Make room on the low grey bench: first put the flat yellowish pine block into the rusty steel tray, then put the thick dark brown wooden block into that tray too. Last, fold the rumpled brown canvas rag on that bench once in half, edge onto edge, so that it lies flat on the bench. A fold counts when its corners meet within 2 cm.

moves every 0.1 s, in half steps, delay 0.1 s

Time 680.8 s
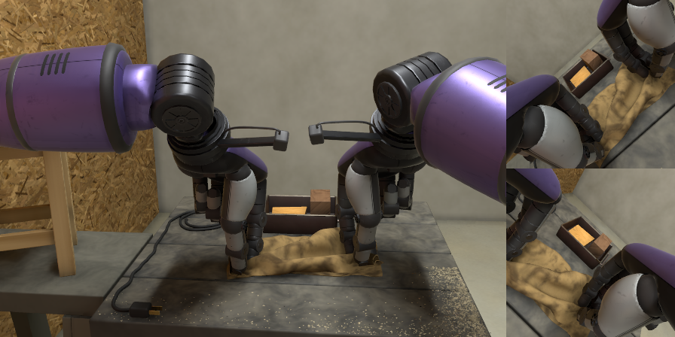C516 R545603471500600499495501600000t530570715i541595717m510586718r482575598l461574589e600547327 L493602467500600500472500404000t527435717i541414719m511414718r482425598l461426589e361523424

Rt496480503i501518503m501521501r500496514l502494511 Lt500515501i500478502m500479501r500501511l501503509
R499500497t496476504i501517503m500521501l501497511 Lt499519502i500474500m500479501r500502507l500502505
Rt497479502i501515502m500522502r500499508 Li500476500m500484501r500500503l500501503
Rt498485501i501509501m500517501l501500503 Lt500505500i500482499m500492501r500500504l500500503
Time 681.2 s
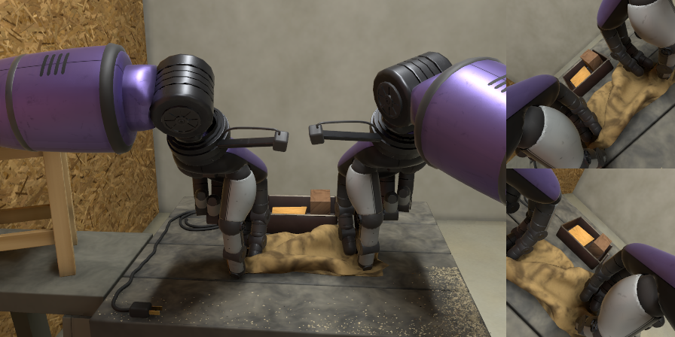C516 R545602471500600500495501600027t527556717i541611719m511606718r482570611l463568600e600547327 L493602467500600500472500404027t527447718i541395720m511393719r482428609l462430598e361523424

Rt499489501m500509501r500500503l501500502 Lm500496501r500500504l501500503
Lt500499500m500498501r500500504l501500503
R500504496t501505500i500499500r501500500 Li501499500m500497501r500501503
Rt502514498i499494499m500496499r500500496l500501497 L500500500i501501501l501501502
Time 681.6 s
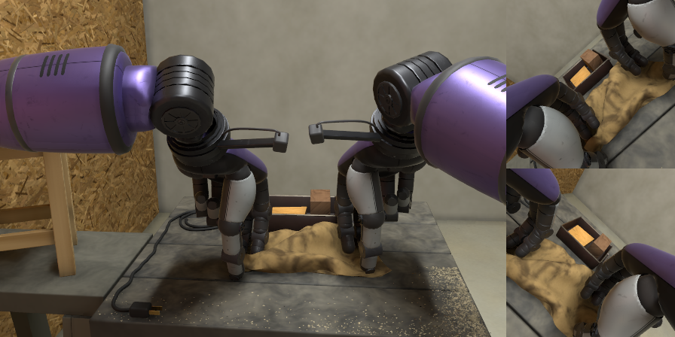C516 R545602471500600499495501600049t525544718i542618720m511620719r482570616l463568604e600547327 L493603467500600500472500404044t526452718i541377718m511386719r482428613l462430602e361523424

R500504496t502523496i499490498m500492498r500500495l501500495 Li501503501r500501502
R500504496t502524494i499489497m500489497r500500495l501501495 Li500506501m500497501r500501501l501501501
Rt501513496i499494498m500494498r500500495l501501496 Li500506500
R500500496t500501500i500498500m500498500r500501495l501501496 Li500505500
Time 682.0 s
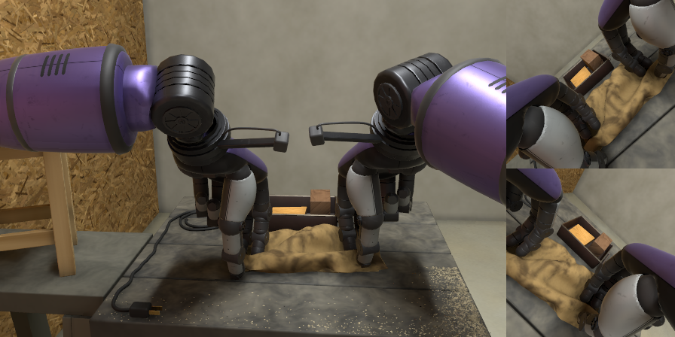C516 R545603470500600499495501600014t528569713i541607717m511611716r483570610l463569599e600547327 L493602468500600500472500404042t526451718i542381720m511385719r483429616l463432604e361523424

Rt499493503i500502501m500502502r500501495l501501496 L498502499i500504500
R502498496t499491503i501502501m500503502r500501495l500501496
Rt499493502m500502501r499501495l500501496
R500500496t499495502i501501501m500502501r499502496l500501497 Li499502499
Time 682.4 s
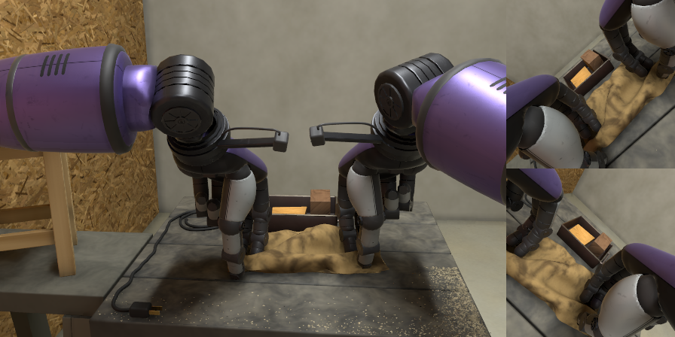C516 R545603470500600500495500600019t527564715i541608718m511611717r483571604l463571594e600547326 L493602468500600500472500404040t526451718i542385720m511384719r483430616l463432604e361523424

Rt500495502i500501501r499502499l500501500 Lm500499500
Rr500501503l501499503
R502502496m500501501r500500505l501498504
Rt500497501r500499505l501498505 L498500499
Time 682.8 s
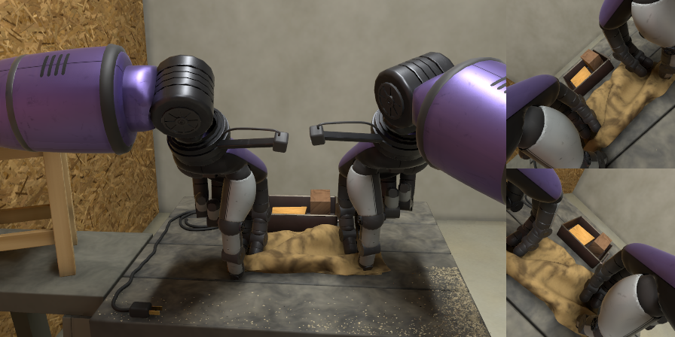C516 R545602469500600499495501600026t527559717i541610719m511613718r483572604l462571594e601547326 L493603468500600500472500404039t526451718i541387719m511384719r483430616l463432604e361523424

R500502496r500499505l501499504 Li500499500
Rr500499504l501499504 Lm500500501
Rr500500503
Rr500500503l501500502 Li501499501
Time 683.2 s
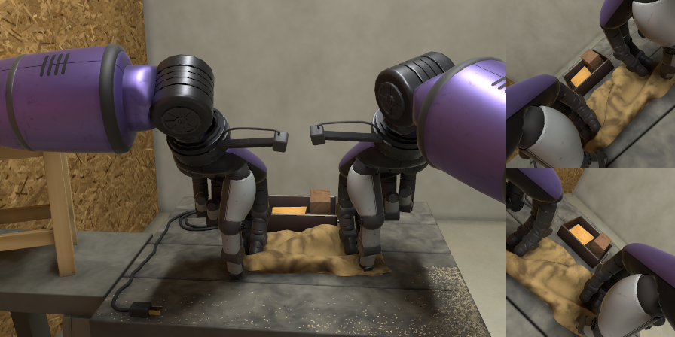C516 R546602469500600499495501600027t527558717i541610719m511613719r483571610l463569600e601547326 L493603468500600500472500404039t526451718i541386719m511385719r483430616l463432604e361523424

hold
Rt500498500l500500502
Rt500497500i500501500r500499501 L499498497i500499500
R500504500t500494500i500503500m500502500r500499502 L499484497e505490509
R499502502t500490501i500506500m500504500r500499503l501500502 L500470500e505486513
R499502502t500489501i500507500m500505501e497498518 L501462503e505484513
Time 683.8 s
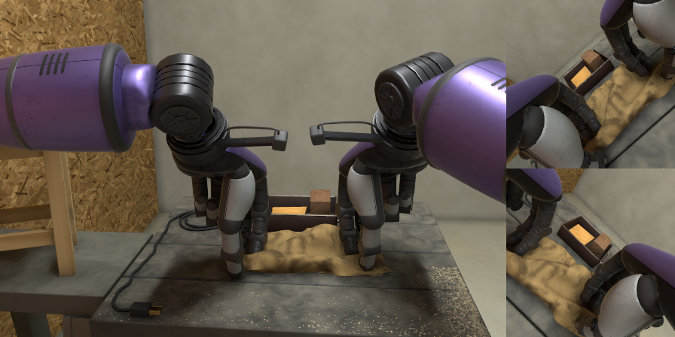C516 R546603469500600499495501600029t527557717i541611719m511613718r483570613l462569602e601547326 L493602468500600500472500404040t526451718i542385720m511384720r483430616l463432604e360522425

R499502502t500491501m500504501e497498518 L499466502t500494500i500506500m500506500
Rt500492501m501503501e493500517 L499470506500502500500
R499504502m501503501 L500478511499506502500t500494500i500506500m500506500
R499504502t499495501 L498482514499506502500t500496499i499502499m500503499
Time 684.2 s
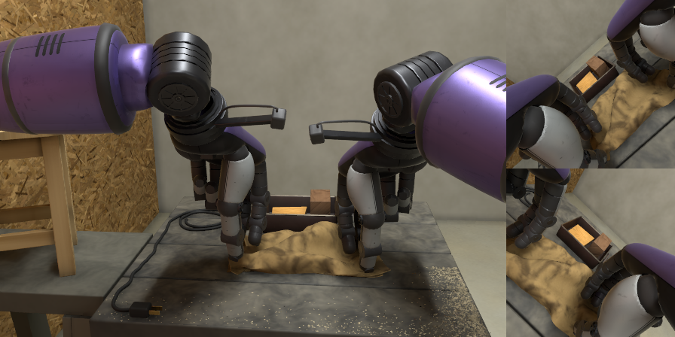C516 R545602470500600499495501600043t527548717i541617719m511617719r483570615l463569604e601546327 L493595469500600501472501404034t526448718i542388720m511388720r483430616l463432604e360519427

R499504502m500503501 L497484516498506499500t500499500i500502500
R499504502m500503501 L496484515500506500500t500496499i500503500m500503499r500500499
Rm500503501 L496486514500506500500t500492498i500505499m500505499r500500495l501499496
R500504500t500499500i501501501 Lt500501500i500501500m500500501r500500501l500500501
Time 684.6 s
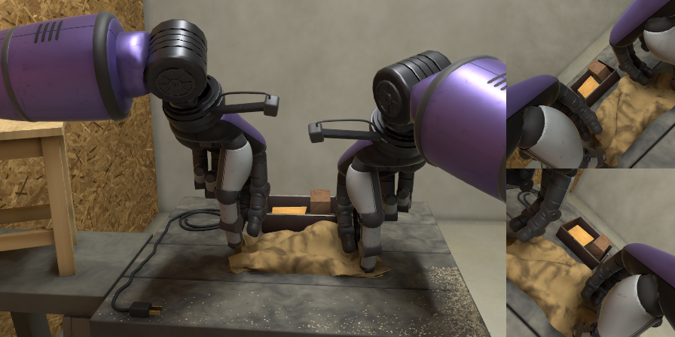C516 R545602471500600499495501600048t526544718i541617719m511618719r483570615l463569604e600546328 L492591472500600500467500406024t527443718i542393719m511393719r483430615l463432604e358516430

Li500498501m500498501r500500502l500500502
R501504498t500501500 L499498497i500497501
Li500499500
Rt500502500 L501498498
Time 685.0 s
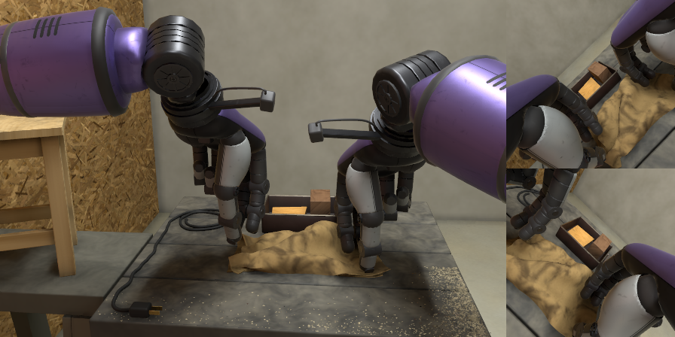C516 R545602471500600499495501600049t526543718i542618720m511618719r483570615l463569604e600546329 L492590473500600500466500406024t526443717i541393720m511393720r483430616l462432604e358516430

hold
Rt500502500i499500500m499503501 L502500496500506500500t500499500i500501500m500501500
L502502494500520500500
Rt500501499 L504502491501532498500
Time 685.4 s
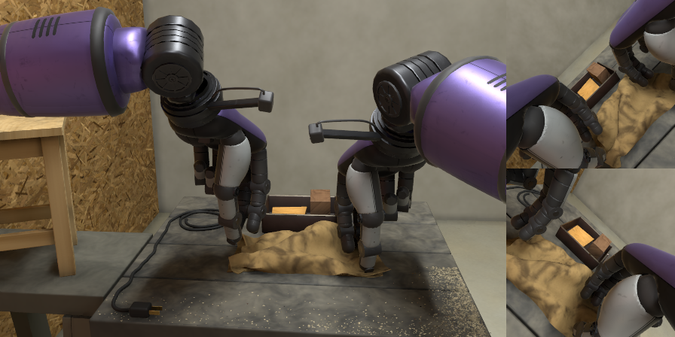C516 R545602471500600499495501600047t526545718i541618720m511619719r483570615l463569604e600546328 L493590473500600500462500407024t526443717i541394720m511393720r483430616l462432605e357516430

Rt500501499m500502501 L506502492501536498500e468478513
L504502491501536498500e472476514
L506502492500534496500e473478512
Rm501502501 L505502489500534496500
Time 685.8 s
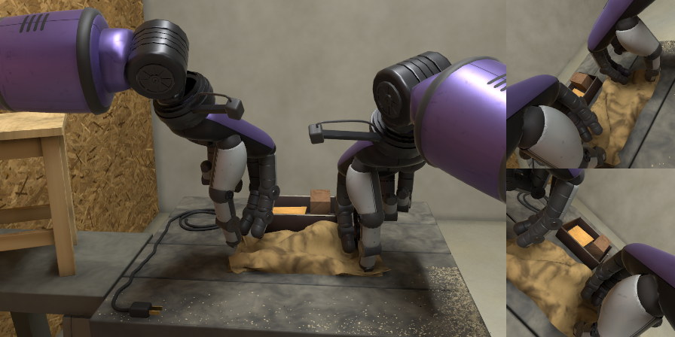C516 R545602471500600500495500600046t526546717i541618720m510619719r483570615l463569604e600546328 L494591472499600501442500419023t526443717i541394719m511394720r483430616l462432605e352511433

Ri501500499 L504502491500536496500
L507502490499536497500
Rt500500501m500501501 L504504491499534497500
Rm500500501 L504502491498534495500
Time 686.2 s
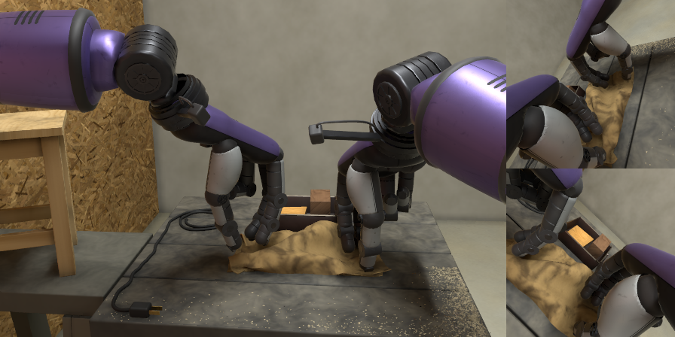C516 R545602472500600500495500600046t526546717i542618719m511618719r483570615l463569604e601546328 L495593469499600501420500441023t526443717i541394719m511394720r483430616l462432605e347506436

Rt500504499i499498500m500498499r500501497l500500498 L504500491498536495500
Rt500506499i499496500m500496499r500500495l501500495 L505502493500532496500e501466518
Rt500504499i499497500m500497499r500500495 L505506493500526496500e506474516
Rt500501500i500499500m500499500r500500495l501501496 L502514494499520497500e509488508
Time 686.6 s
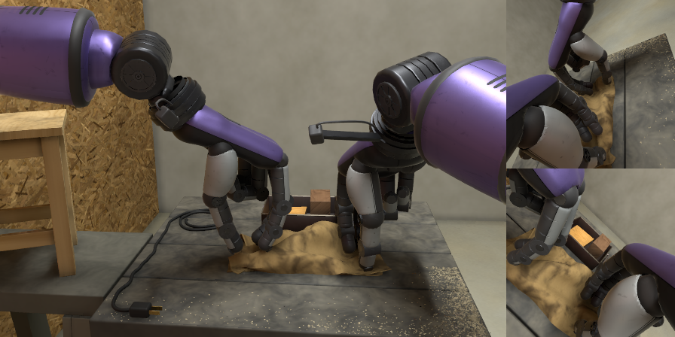C516 R545603472500600500495500600039t526550717i541615719m511615718r483570611l463569600e600546328 L497594468500600502407501463023t526443717i541394719m511394720r483430616l462432605e346499440

Rt500499500r499501495l500501496 L500522496499512497500
Rt500498501r499502497l500501497 L502528496
Rm500501501r499502500l501500500 L500532496
Rr500501502l501499502 L499530497t500507500i500493500m500493500
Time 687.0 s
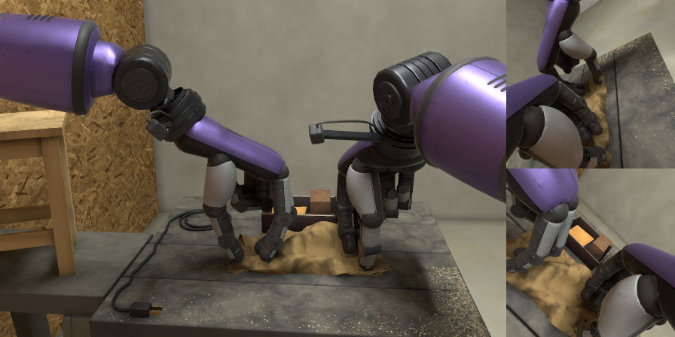C516 R545603471500600499495501600039t526550717i541615719m511615718r483571606l463570596e601546328 L497600467501600501404501471023t526443717i541394719m511394720r483430616l462432605e346498440

Rr500500503l501499503 L496516498t500513500i500487500m500487500
Rr500499503l500499503 Li500487500
Rr500500503 L495504496500500500500t500510501
Rl500500502 L496502494t500507501i500496500
